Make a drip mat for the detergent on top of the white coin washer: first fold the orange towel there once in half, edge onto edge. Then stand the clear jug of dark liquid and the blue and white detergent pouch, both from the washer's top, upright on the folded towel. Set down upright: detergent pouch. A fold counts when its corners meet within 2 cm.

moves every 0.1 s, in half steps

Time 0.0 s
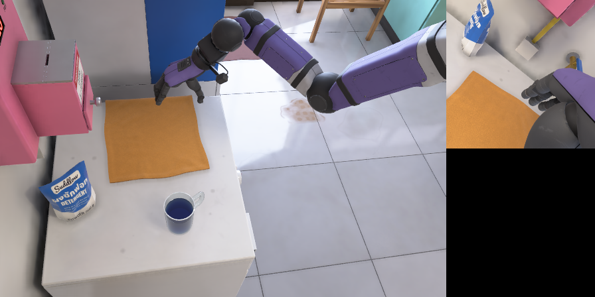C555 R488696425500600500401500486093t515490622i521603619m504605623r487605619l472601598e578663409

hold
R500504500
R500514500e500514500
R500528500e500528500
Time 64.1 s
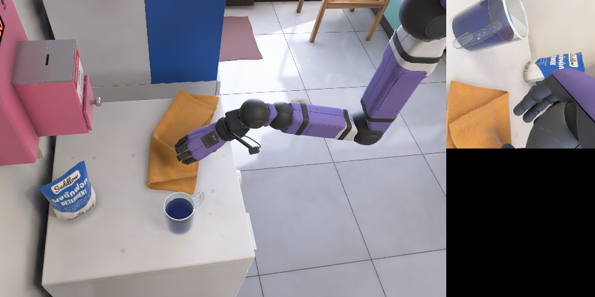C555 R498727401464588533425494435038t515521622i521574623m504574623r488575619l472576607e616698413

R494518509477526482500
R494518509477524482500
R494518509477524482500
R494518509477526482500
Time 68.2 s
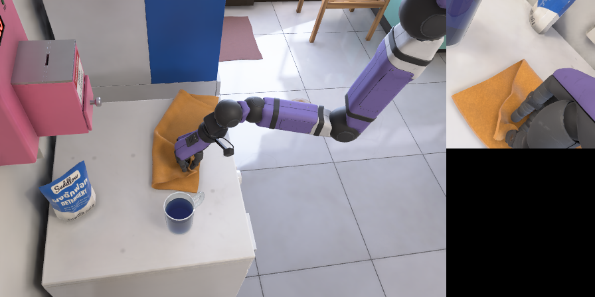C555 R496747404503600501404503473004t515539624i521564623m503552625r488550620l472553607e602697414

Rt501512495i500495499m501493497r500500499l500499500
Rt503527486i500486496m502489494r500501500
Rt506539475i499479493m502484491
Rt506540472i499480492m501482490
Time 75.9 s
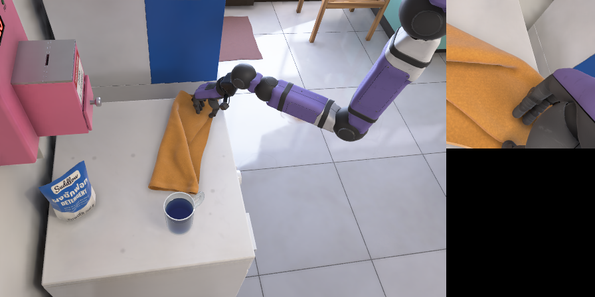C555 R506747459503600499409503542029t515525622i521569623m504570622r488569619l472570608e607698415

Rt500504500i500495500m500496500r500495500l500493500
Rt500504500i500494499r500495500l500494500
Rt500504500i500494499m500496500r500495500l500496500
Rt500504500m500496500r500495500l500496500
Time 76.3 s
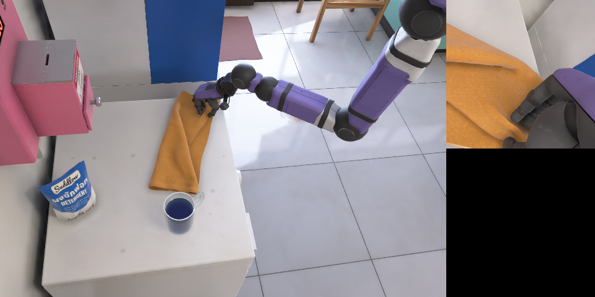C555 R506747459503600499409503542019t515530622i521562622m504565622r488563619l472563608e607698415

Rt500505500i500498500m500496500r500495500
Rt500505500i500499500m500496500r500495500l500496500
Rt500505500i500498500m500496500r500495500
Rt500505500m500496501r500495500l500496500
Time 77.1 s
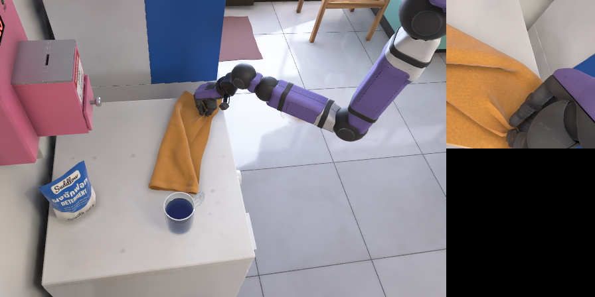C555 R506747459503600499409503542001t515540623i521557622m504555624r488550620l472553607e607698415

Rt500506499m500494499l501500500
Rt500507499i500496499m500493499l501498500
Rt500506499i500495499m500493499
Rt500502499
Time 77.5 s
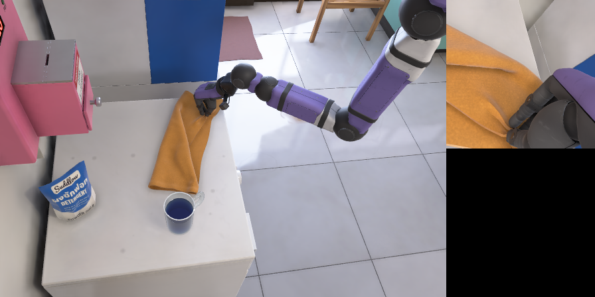C555 R506747459503600499409503542000t514540624i521554621m503552625r488547619l473550606e607698415

Ri500495498m501497498
hold
hold
Ri499500500
Ri500507502
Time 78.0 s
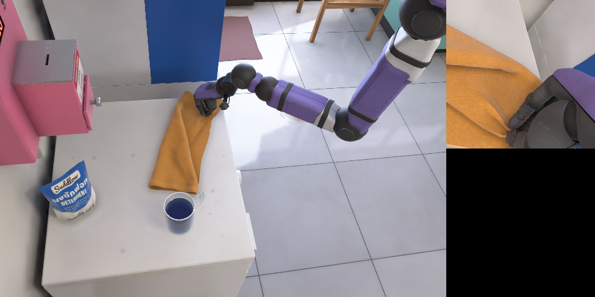C555 R506747459503600499409503542000t515539623i521553620m504552624r488547619l473550606e607698415

Ri500507502
Ri500505501
Rt500505498i500506501r500504500l500503501
Rt502520491i499496499m501493497l500504501
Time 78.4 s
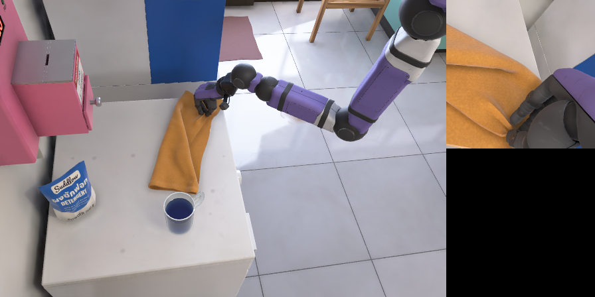C555 R506747459503600499409503542002t515540623i521561622m504552624r488549619l473551606e607698415

Rt505534481i499486496m501489494
Rt507540473i499480493m501485492
Rt506536474
Rt506534476i499479493m501484492r500499500l500499500
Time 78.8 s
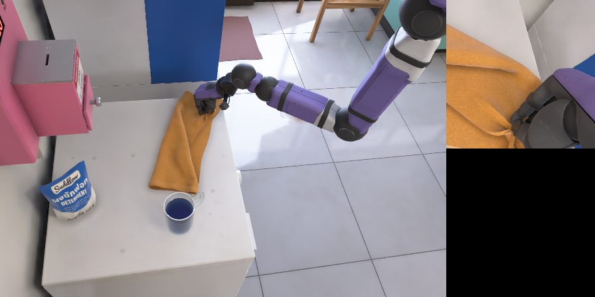C555 R506747459503600499409503542000t516553618i520560622m505549622r488551619l473554607e607698415

Rt505528479
Rt505528479
R500498500t506529478i502478492l500499500
R500490500
R500478502
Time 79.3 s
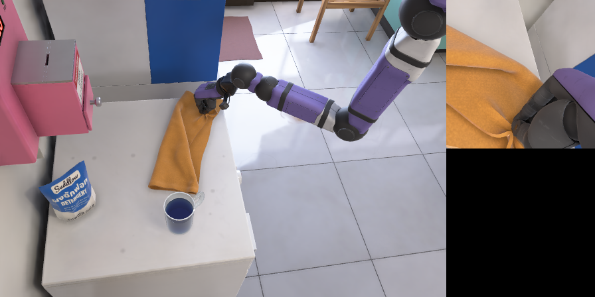C555 R506746459503600499409503542000t516552618i516560622m505548622r488550619l472552607e607698415

R499470504i504478492
R501468504
R501470504
R502476502
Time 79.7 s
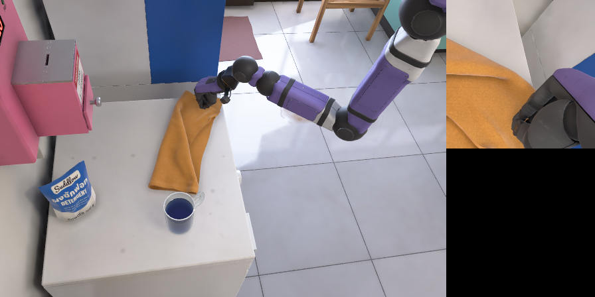C555 R507740460503600499409503542000t516553618i517561622m505548622r488550619l472552607e606698415

R500486502m500491493r500501500l500502500
hold
Rm500491494
Rt505526481i503480493m500492495
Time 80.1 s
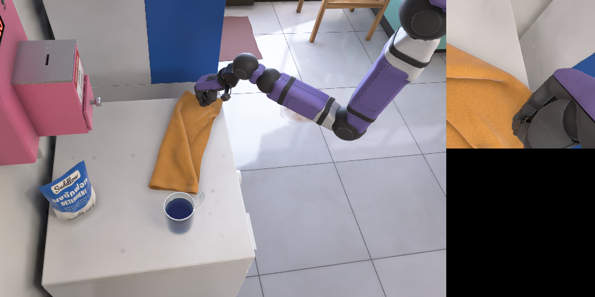C555 R507738460503600499409503542000t516553618i517561622m505548622r488551619l472554607e606698416

R500500500t504521485i503483495m500493497r500501500
Rt502509492i501490497m499501499r500506501l499505501
Rt499484501i500505500m499513501r500512501l499513501
Rt498466504i500515501m499521502r500520500l500520500
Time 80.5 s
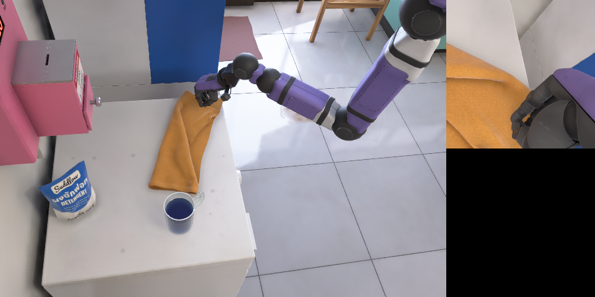C555 R507738460503600499409503542000t516546617i521562622m504555622r488560620l471563608e606698416

Rt498468504i501516502m499524503r500515500
Ri501510501m500514500r500508499
Rt500493500i500503500r500505499l500504499
Rt500498501l500502500
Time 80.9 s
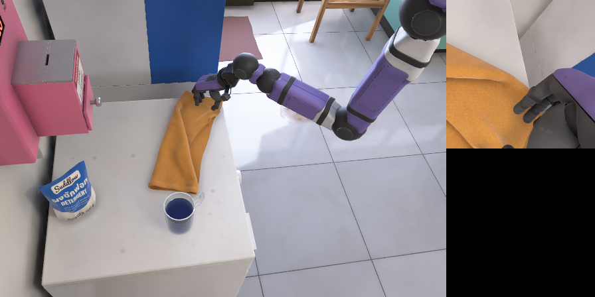C555 R507738460503600499409503542040t515520621i521576624m504574623r487573619l472576608e606698416

Rt500500501i500499500r500502500
hold
Rt500501500
hold
Rt500501500i499499499
R500502498500502500500
R505514493500508502500
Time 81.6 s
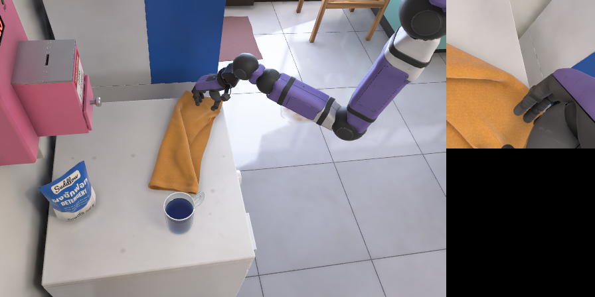C555 R506739460503600499410503543038t515521622i521574623m504574623r487575620l472576607e606698416

R510528490502514502500
R512534490502514502500
R507528493
R504524499
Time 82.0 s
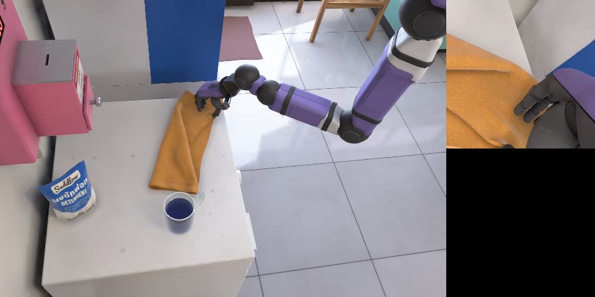C555 R508745458501600499413501550038t515521622i521574623m504574623r487575620l472576607e609698414

R502522498500502500500
hold
R500504500
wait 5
R500500502
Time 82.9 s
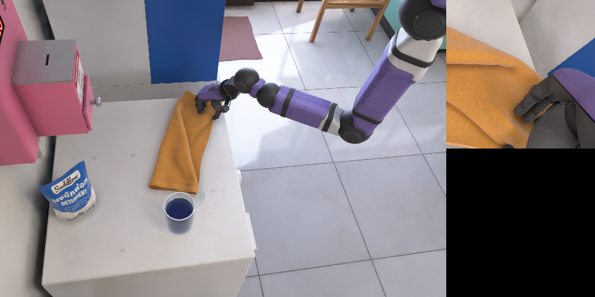C555 R508747458501600499414501551038t515521622i521574623m504574623r487575620l472576607e610698414

hold
hold
hold
R498500500t500504500i500497500m500496500r500495500l500495500
R496500501
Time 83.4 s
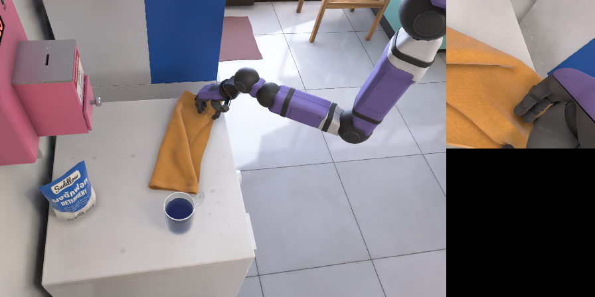C555 R508747459501600499414501551037t515521622i521573623m504573623r488573620l472575608e610698414

R493500503t500504500i500497500m500495500r500494500l500494500
R495500503t500504500i500497500m500495500r500494500l500493500
R495500503i500497500m500495500r500494500
R495500503t500504500i500497500m500495500r500494500l501494500
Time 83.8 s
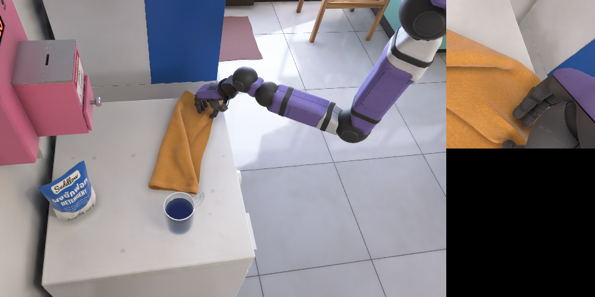C555 R507747459501600499414501551027t515526622i521569623m504567623r488565620l472566608e608698414

R495500503t500504500i500497500m500495500r500494500l501496500
R495500503t500504500i501497500m500495500r500494500l500496500
R496500501t500504500i501497500m500495500r500494500l500496500
R495500503t500504500i500497500m500495500r500494500l500496500
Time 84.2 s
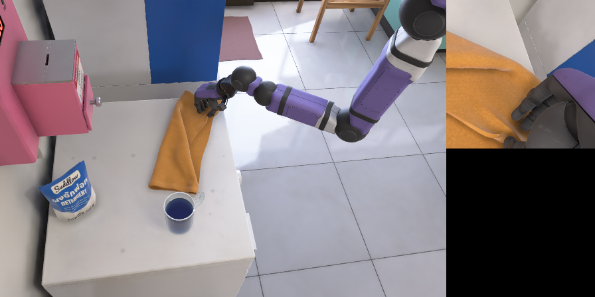C555 R506747460501600499414501551018t515530622i521565623m504561623r487558620l472561608e607698415

R495502503t500505500i500497500m500495500r500494500l500496500
R495500503t500505500i500497500m500495500r500494500l500495499
R496500501t500505500i500496500m500495500r500494500l500495499
Rt500505500i500496499m500495500
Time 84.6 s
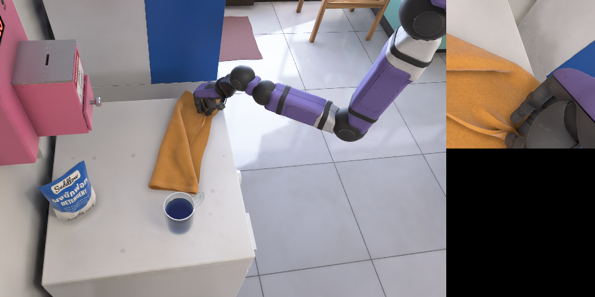C555 R505747460501600499414501551007t515536622i521561623m504555623r487550620l472555607e606698415

Rt500505500i500496499m500495500l500500501
Rt500506500m500494500
Rt500506499i500501500l500499500
Rt500507499l500495499
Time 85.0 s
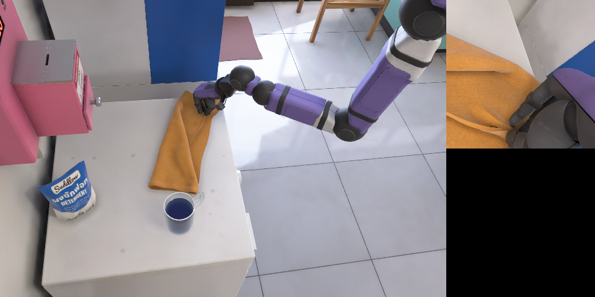C555 R505747460501600499414501551001t515539623i521558622m503551624r487548620l472554607e606698415

Rt500508499
Rt500506499i500501501
Rt500502499i500503501
Rt502518492i499498499m502492496r500502500l500502501
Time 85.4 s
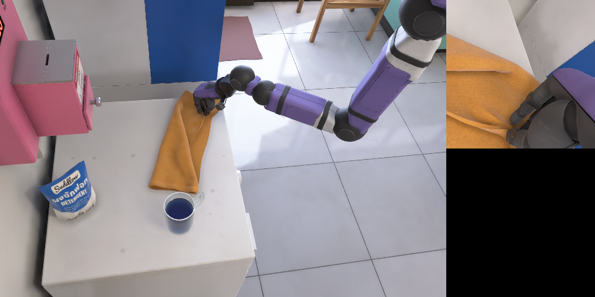C555 R505747460501600499414501551001t515540624i521560622m503551625r487548620l472550606e606698415

Rt504533482i499488496m502487493
Rt507542471i499480493m502483491
hold
Rm501482490
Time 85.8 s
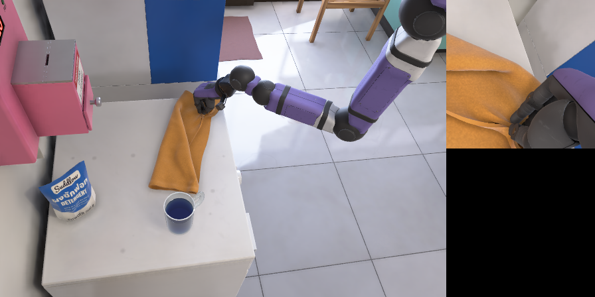C555 R505747460501600499414501551000t516552619i521560622m504549624r487550620l472552607e606698415

Rt505530478
Ri499479492m501494496r500499500
Rl500499500
hold
Ri500478492
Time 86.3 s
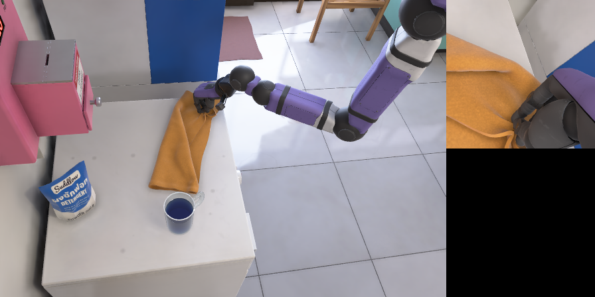C555 R505747460501600499414501551000t515555618i520562622m505540619r487549620l472551606e606698415

R500492500
R500480500
R500472500
R500470500
